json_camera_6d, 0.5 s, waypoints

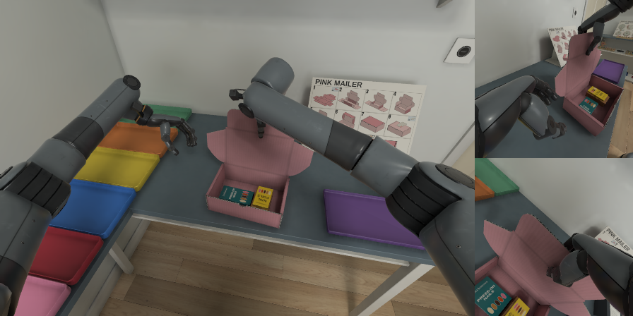R 75 -79 693, -1 81 59, 13 -58 80, 0, tips 19 40 122, 24 54 125, 6 52 124, -13 50 119. L -172 -38 729, 42 88 22, -68 46 -57, 50, tips 17 -14 123, 27 -80 125, 6 -80 125, -16 -81 121. Base. Head 9 41. Camera 1402, 0 -75 -66
{"right": {"position": [0.075, -0.079, 0.693], "rotation": [-0.991, -0.085, 0.101, 0.132, -0.585, 0.800], "gripper": 0.000, "thumb": [0.019, 0.040, 0.122], "index": [0.024, 0.054, 0.125], "middle": [0.006, 0.052, 0.124], "ring": [-0.013, 0.050, 0.119]}, "left": {"position": [-0.172, -0.038, 0.729], "rotation": [0.599, -0.089, -0.796, -0.683, 0.461, -0.566], "gripper": 0.050, "thumb": [0.017, -0.014, 0.123], "index": [0.027, -0.080, 0.125], "middle": [0.006, -0.080, 0.125], "ring": [-0.016, -0.081, 0.121]}, "base": [0.000, 0.000, 0.000], "head": [0.150, 0.720]}

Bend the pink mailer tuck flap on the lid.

{"right": {"position": [0.075, -0.075, 0.694], "rotation": [-0.996, -0.056, 0.069, 0.089, -0.588, 0.804], "gripper": 0.000, "thumb": [0.021, 0.067, 0.109], "index": [0.023, 0.039, 0.118], "middle": [0.006, 0.043, 0.119], "ring": [-0.013, 0.050, 0.118]}, "left": {"position": [-0.170, -0.009, 0.708], "rotation": [0.480, 0.174, -0.860, -0.852, 0.323, -0.411], "gripper": 0.050, "thumb": [0.016, -0.012, 0.123], "index": [0.027, -0.080, 0.125], "middle": [0.006, -0.080, 0.125], "ring": [-0.016, -0.080, 0.121]}, "base": [0.000, 0.000, 0.001], "head": [0.151, 0.720]}
